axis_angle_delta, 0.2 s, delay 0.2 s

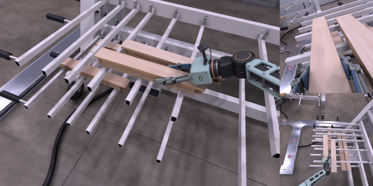R 568 536 259, -1 86 -50, 100 0 -1, 65. Camera 27 466 744, 63 19 -75, 36 -93 7

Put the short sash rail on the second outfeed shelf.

gripper: 9.0
